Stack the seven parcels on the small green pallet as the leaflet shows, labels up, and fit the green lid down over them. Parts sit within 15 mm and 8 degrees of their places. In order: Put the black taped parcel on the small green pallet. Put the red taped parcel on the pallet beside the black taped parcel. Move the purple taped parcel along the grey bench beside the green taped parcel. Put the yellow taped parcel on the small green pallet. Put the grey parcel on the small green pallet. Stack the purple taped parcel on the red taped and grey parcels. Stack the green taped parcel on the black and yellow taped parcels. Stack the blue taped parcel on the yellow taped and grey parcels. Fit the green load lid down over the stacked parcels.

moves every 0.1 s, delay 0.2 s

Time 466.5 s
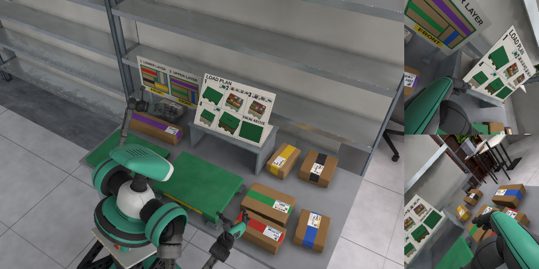C544 R520833471476525594596520519096t515488623i521606624m504606625r487607622l472604602e458882397 L446825626583513446456457421096t515512623i521394624m504394625r487393622l472396602e367882598

hold
Lt507496501i500497499m500499500
Lt537474501i501491496m500491499r500496499
Lt558443487i503475486m500478495r499487495l497496497
Lt550418467i505470479m500461483r497472485l494491493
Lt510412453i505472478m500465479r496469480l490484486
Lt485439464i503484485r496479484l491484485
Lt480469481m501491491r498489489l494489489
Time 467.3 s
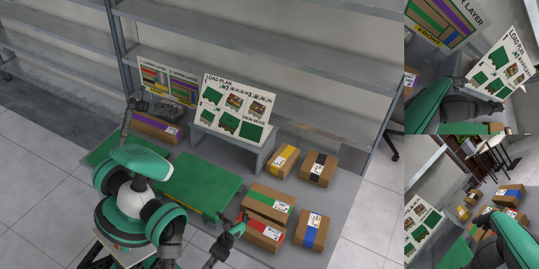C544 R520833471476525594596520519096t515488623i521606624m504606625r487607622l472604602e458882397 L446825626583513446456457421064t579445603i525369610m504361615r486372612l468392600e367882598

Lt487488493i500497496l497495494
Lt493495497l498497496
Rt507504501i500503499m500501500 Ll499497496
Rt537526501i501509496m500509499r500504499 Li500500499l499497497
Rt558557487i503525486m500522495r499513495l497504497
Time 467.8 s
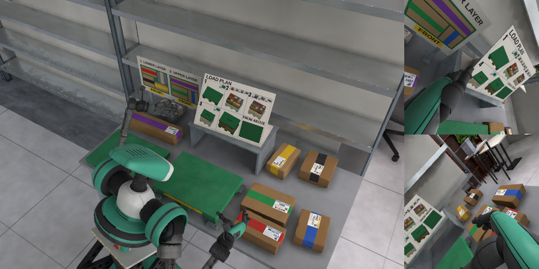C544 R520833471476525594596520519096t515488623i521606624m504606625r487607622l472604602e458882397 L446825626584513446456457421029t557397575i526359600m505347602r483355597l461379588e367882598

Rt550582467i505530479m500539483r497528485l494509493 Li500499499l500499498
Rt510588453i505528478m500535479r496531480l490516486 Li500499499
Rt485561464i503516485r496521484l491516485 Li501496495l500501500
Rt480531481m501509491r498511489
Rt487512493i500503496
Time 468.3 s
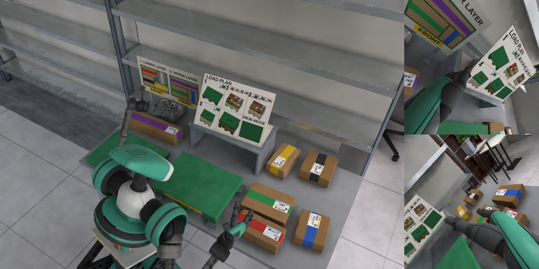C544 R520833471476525594596520519045t575583587i526638603m504648608r484638605l465614595e458882397 L446825626583513446456457421028t556396574i526360601m505347602r483355597l460377584e367882598

Rt493505497l498504495
R502499501502499501500 L501499499
R505499502506496502500i500500499l499503496 L502497497501501500500
R509499504510493503500 L504495495
R511499507513491504500i500501499 L505495494501501500500
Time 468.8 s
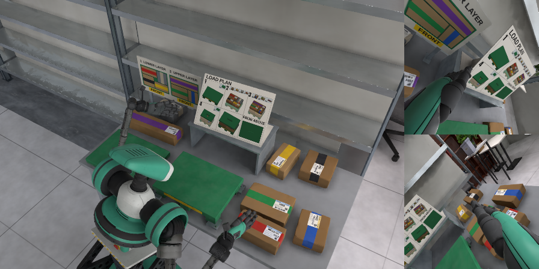C544 R520833471475523594596521521028t556604574i526641600m505653602r483645597l460623585e459882397 L446824626583513446456457421028t556396574i527359600m505347602r483355597l460378585e367882598

R512499511514490505500i500501499 L506494494501501500500
R513499514515489506500i501504495 L506493494501502500500
R513498517514487506500 L506492493502502501500
R513497520514486505500 L507493491502502501500
R512496524513485505500 L508491490502502501500
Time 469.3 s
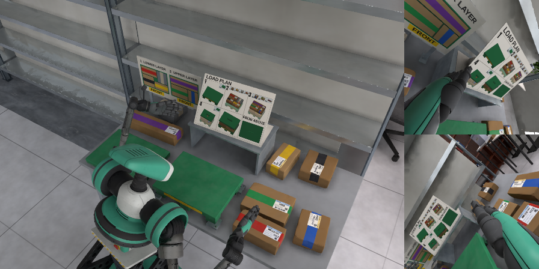C544 R525831476457498590588522542028t556604574i526641601m505653602r483645597l460623585e467886400 L449821623582514444454459422028t556396574i527359600m505347602r483355597l460378585e369879600

R511495528511485505500 L509491489502503500500
R509492532510484504500 L509490488502503500500
R507491535509483504500 L509491487502503501500
R505489539507483503500 L510490486503503501500
R503487543506482503500e545489520 L510490486503503501500
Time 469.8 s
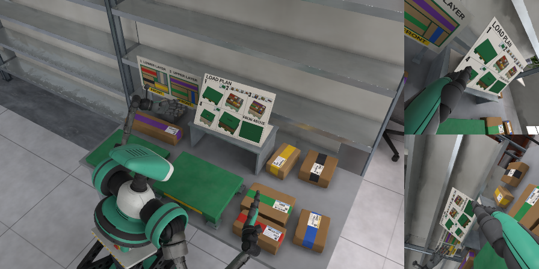C544 R529827490435476572570517569028t556604574i527641600m505653602r483645597l460623585e484884406 L453817618579517442451461422028t556396574i527359600m505347602r483355597l460378585e372875602

R499484547504481502500e548490529 L510491486503503502500
R496482551502481501500l500501498e549487535 L510492486502502502500
R492481550500483499500e544476529 L509492486502502502500
R490483545498485498500 L508494487502502502500
R490485540497487498500l500501498 L507494489
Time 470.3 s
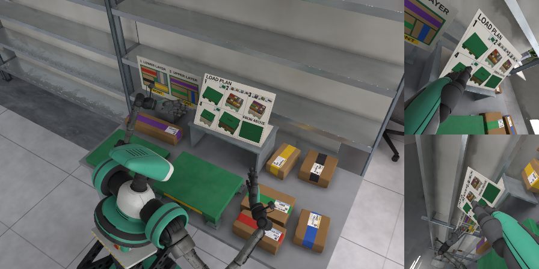C544 R527820512416469544542513590028t556604574i527641600m505653602r483645597l460623585e508876420 L459813611576522439449463423028t556396574i527359600m505347602r483355597l460378585e377870604

R490486538495489498500l500501498e528481532 L506495489501501502500
R489487539494490497500l499502497e525496545 L507495488501501502500
R487487541493490496500l499502497e523501555 L507496488501501503500
R485487546490490494500e521491559 L508497488501500504500
R484487550486492492500 L507498489500499505500
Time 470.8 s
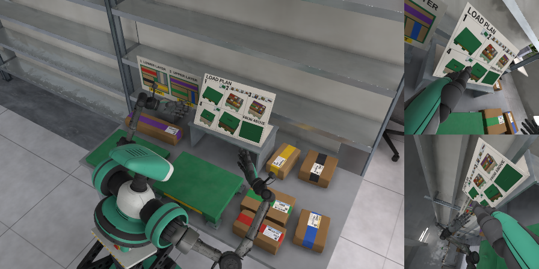C544 R521813531406476525521518596028t556604574i527641600m505653602r483645597l460622587e521868440 L463811605573527438448463423028t556396574i527359600m505347602r483355597l460378585e381867606

R489488547484495490500 L505499493499497504500
R497492540483500490500 L502501498498496504500
R509493530483505490500 L500502502497496503500
R519493519484508489500 L498502504496496502500
R528491507486511490500 L497502505496496501500
